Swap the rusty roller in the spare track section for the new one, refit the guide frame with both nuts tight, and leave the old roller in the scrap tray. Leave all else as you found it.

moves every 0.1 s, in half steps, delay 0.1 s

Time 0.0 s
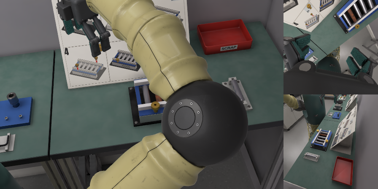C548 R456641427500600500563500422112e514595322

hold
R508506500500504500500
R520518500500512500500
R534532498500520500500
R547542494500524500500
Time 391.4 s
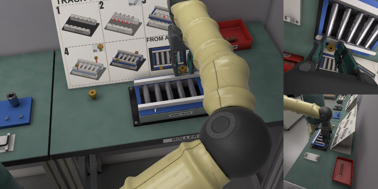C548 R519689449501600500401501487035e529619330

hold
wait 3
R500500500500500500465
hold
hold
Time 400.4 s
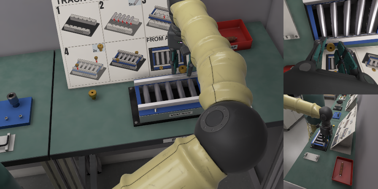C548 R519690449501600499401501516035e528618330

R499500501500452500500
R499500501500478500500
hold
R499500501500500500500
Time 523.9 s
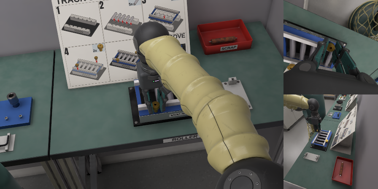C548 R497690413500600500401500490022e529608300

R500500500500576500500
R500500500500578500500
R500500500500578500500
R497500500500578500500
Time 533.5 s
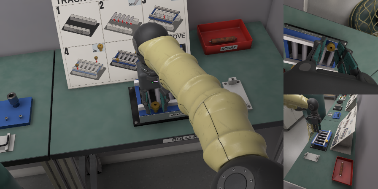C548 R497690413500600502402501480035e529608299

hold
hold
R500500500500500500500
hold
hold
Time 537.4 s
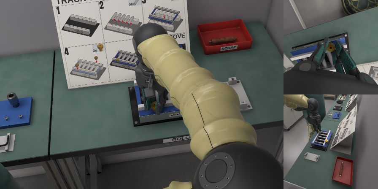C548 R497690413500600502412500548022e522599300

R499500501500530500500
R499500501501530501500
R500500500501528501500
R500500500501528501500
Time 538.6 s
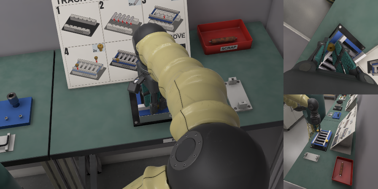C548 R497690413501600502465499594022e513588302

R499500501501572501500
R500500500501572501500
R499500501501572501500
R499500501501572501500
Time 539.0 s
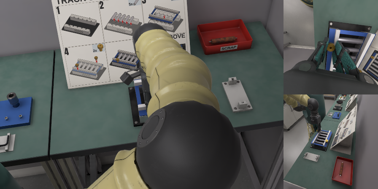C548 R497690413501600502520498598022e504581304

R499500501501572501500
R499500501501572501500
R499500501501572501500
R499500501501572501500
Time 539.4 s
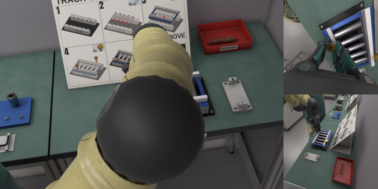C548 R497690413500600502568498573022e494573308

R499500501501572501500
R499500501500572500500
R499500501500568500500
R499500501500542500500
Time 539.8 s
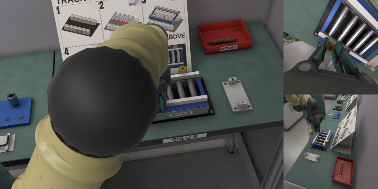C548 R497690413501600502596499527022e481566312

R499500501500514500500
hold
hold
R500500500500500500515
R500500500500500500513
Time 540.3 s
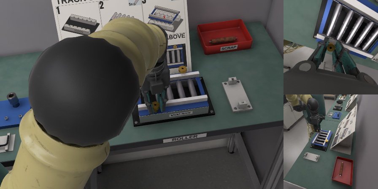C548 R497690413501600502598499521022e480566313

hold
hold
hold
hold
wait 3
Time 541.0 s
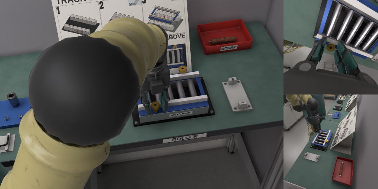C548 R497690413501600502598499521035e480566313

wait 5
R499500501500486500500
R499500501500462500500
R500500500500444500500
R501498499499440499500
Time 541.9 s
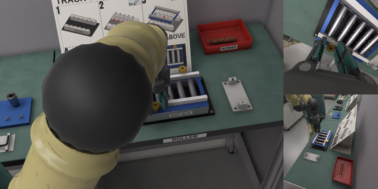C548 R497690413501600502589498545035e486569310

R497500500500440497500
R497500500501440499500
R500500500500440500500
R501500501499440499500
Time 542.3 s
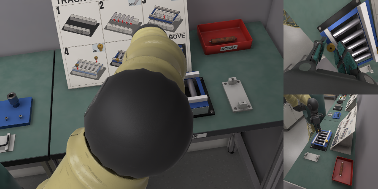C548 R497690413501600503559497581035e496575306

R499500501499440499500
R499500501500442500500
R500500500500442500500
R500500500500440500500
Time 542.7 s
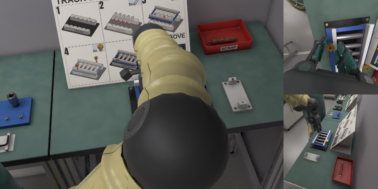C548 R497690413500600502517498599035e505581303

R499500501499440499500
R500500500500440497500
R500500500500440500500
R500500500500440500500
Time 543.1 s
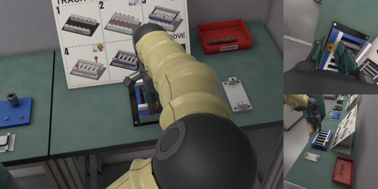C548 R496690413500600502470498595035e513589301

R500502500500440500500
R499502499499442499500
R500500500499442499500
R499500501500440500500
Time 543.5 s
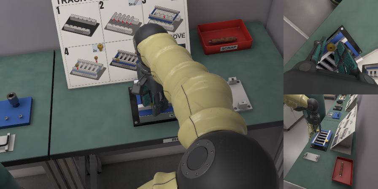C548 R497690413500600502431499572035e519595300

R500500500500440500500
R500500500501440499500
R497500500500440497500
R499500499499440499500
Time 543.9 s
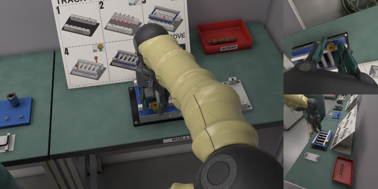C548 R496690413500600502406500533035e524601299

R500498500500440500500
R500500500500442500500
R499500501499442499500
R499500501499454499500
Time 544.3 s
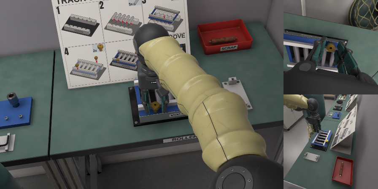C548 R497690413500600502401500488035e528607299

R500500500500478500500
hold
hold
hold
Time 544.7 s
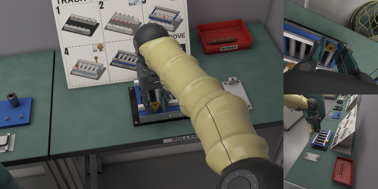C548 R497690413500600502402500478035e529608299

hold
hold
hold
R499500501500500500465
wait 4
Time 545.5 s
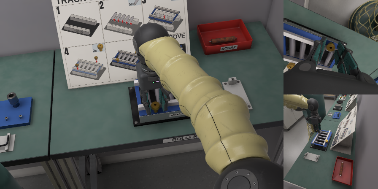C548 R497690413500600502402500478024e529608299

hold
R499500499
hold
hold
R500500500
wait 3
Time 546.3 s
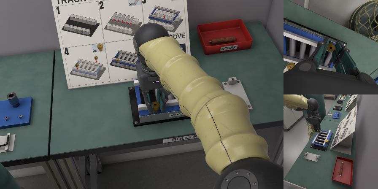C548 R497690413500600502402500478022e529608299

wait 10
R500500500500518500500
R500500500500550500500
R500500500500572500500
R499500501501578501500
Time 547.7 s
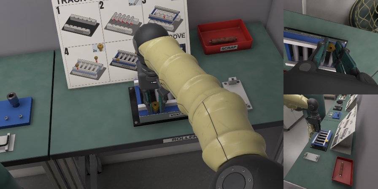C548 R497690413500600502400500510022e526604299

R497500500500580503500
R497500500500580503500
R497500500501568501500
R499500501500546500500
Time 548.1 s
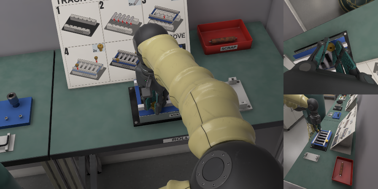C548 R497690413500600502421499561022e521597300

R499500501499532501500
R499500501500528503500
R499498501501528501500
R499498501500528500500
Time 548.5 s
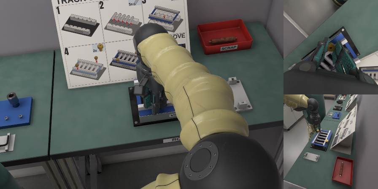C548 R497690413500600502436498577022e518594300

R499498501500528500500
R499498501500528500500
R499498501501528501500
R500500500500490500500
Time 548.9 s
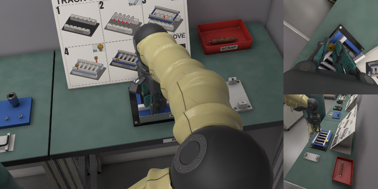C548 R497690413500600502453498588022e515591301

hold
hold
hold
hold
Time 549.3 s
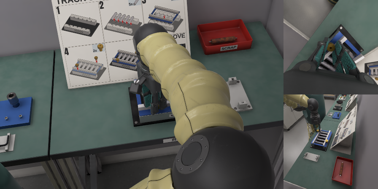C548 R497690413500600502445499584022e516592301

R500500500500500500514
R500500500500500500513
hold
hold
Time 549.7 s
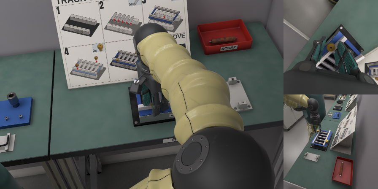C548 R497690413500600502445499584035e516592301

hold
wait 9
R499500501500486500500
R499500501500462500500
R500500500499446499500
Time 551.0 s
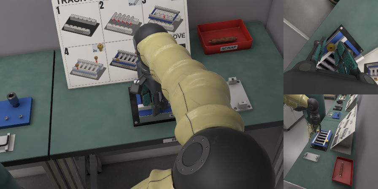C548 R496690413500600502438499579035e518594300

R500498500500440497500
R499500501501440499500
R500500500500440500500
R500500500499454499500
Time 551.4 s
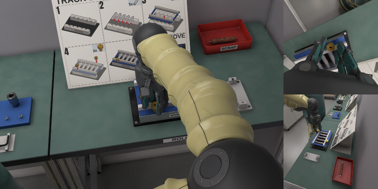C548 R497690413500600502410500543035e523600300

R500500500499480499500
R497498500500496500500
hold
hold
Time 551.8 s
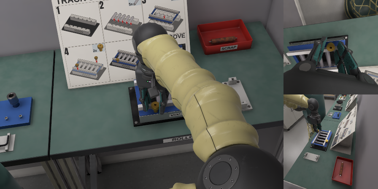C548 R496690413501600501404500529035e524601300

hold
hold
hold
R500500500500500500465
hold
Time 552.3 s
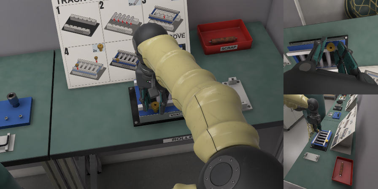C548 R497690413501600501404500529035e524601300

hold
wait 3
R500500500500500500500
hold
hold
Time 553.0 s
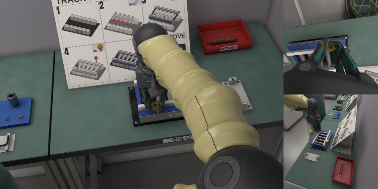C548 R497690413500600501404500529022e524601299

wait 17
R500500500500504500500
R500500500500514500500
R500500500500522500500
R500500500500520500500
R499500499500514500500
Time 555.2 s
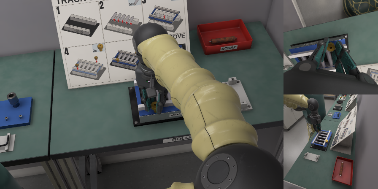C548 R497690413501600501408500539023e523600300

R497500500500512500500
R499500501500510500500
R499500501500510500500
R500500500500510500500
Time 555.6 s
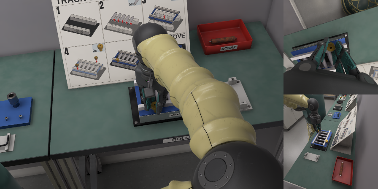C548 R497690413501600501410500544023e522599300

R499500499500510500500
R499500499500510500500
R499500501500510500500
R500500500500498500500
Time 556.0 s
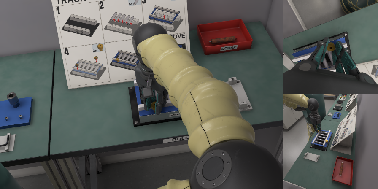C548 R497690413501600501413500549023e522598300

hold
hold
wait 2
R500500500500498500515
R500500500500498500512
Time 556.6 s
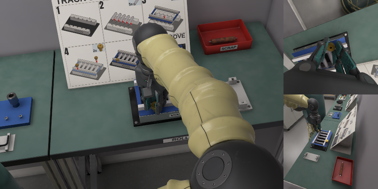C548 R497690413501600502412500547022e522599300

hold
hold
hold
hold
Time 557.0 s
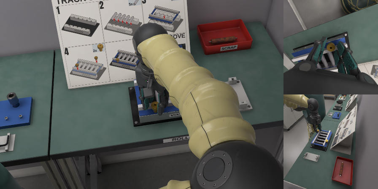C548 R497690413501600502411500546035e522599300

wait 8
R499486499500500500505
R500474500500500500507
R501472504500496500500
R504480510499492499500
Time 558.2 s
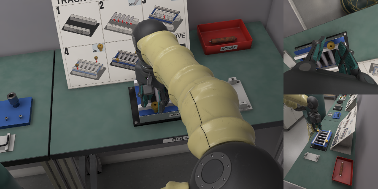C548 R497686413501600502411500545042e521598299

R514488523497490500500
R522492537499488501500
R527494549500486500500
R530492551500486500500
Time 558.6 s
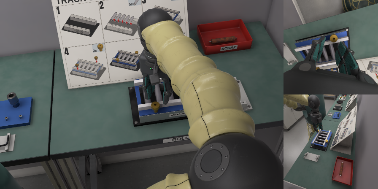C548 R501683421500600501407500537042e522600305

R533492554500488500500
R534494553499488499500
R532498550499488499500
R529502547500488500500
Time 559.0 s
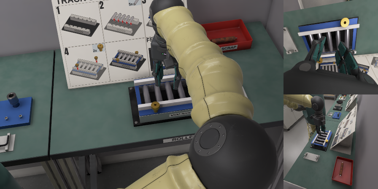C548 R509682432500600499404500528042e523603315

R530500546501488499500
R530500546501488499500
R528502543501488499500
R523508541500488500500
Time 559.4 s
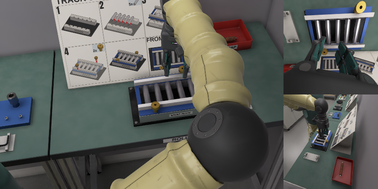C548 R515682442500600500402500519042e523607324

R522508537500488500500
R519510531501490499503
R511514520501494499500
R504516510501498499495
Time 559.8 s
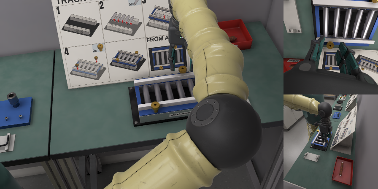C548 R519685449500600499401500511045e523611330

R501512504
hold
R499498499500500500500
R500498500
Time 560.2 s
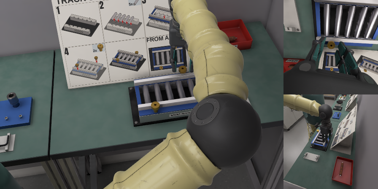C548 R520686450500600500401500511040e524612331

hold
hold
hold
R497502497
R497506497500500500497
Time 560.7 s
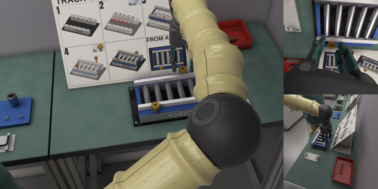C548 R520687450500600500401500511040e524612331

R497508497
R497510497500500500495
R499512499
R500512500
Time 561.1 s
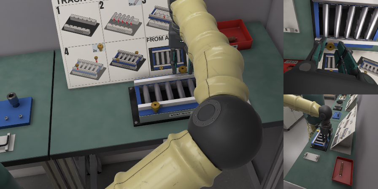C548 R519689449500600500401500511035e524612330

R500510500
R500506500
hold
R500500500
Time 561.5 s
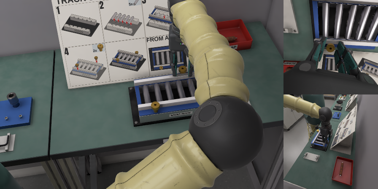C548 R519690449500600500401500511035e525613331

hold
hold
R500500500500500500465
hold
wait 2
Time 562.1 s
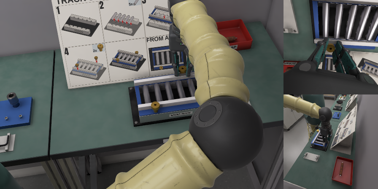C548 R519691449500600500401500511023e525613330

hold
hold
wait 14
R499500499500506500500
R499500499500518500500
